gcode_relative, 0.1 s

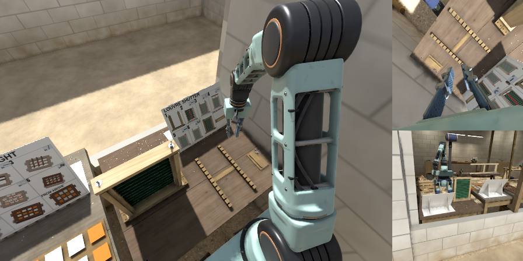R 417 -227 308, -9 -3 -100, 51 86 -7, 24. Base. Camera 112 182 948, 50 -34 -79, -54 -84 1

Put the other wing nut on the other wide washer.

G91 G1 X-3.9 Y-16.1 Z-15.9 A0.3 B-0.3 C1.7 S23.8
